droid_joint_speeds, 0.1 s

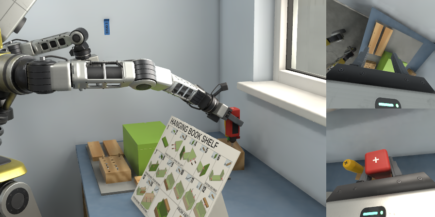R joints 89 44 -122 47 -126 30 76, 687 -535 175, 69 -45 -57, -55 -84 0, 42. L joints 93 19 -78 85 82 -99 -55, 504 48 295, 18 0 -98, 85 -50 15, 64. Torso joints 442. Base. Camera -844 -1309 613, 79 57 -22, 58 -81 -3

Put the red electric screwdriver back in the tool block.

[-0.04, -0.02, 0.00, -0.06, 0.02, -0.02, -0.02, 0.35, 0.00, -0.01, 0.00, -0.01, 0.00, 0.00, -0.01, 0.42, 0.000, 0.000, 0.000, 0.00]
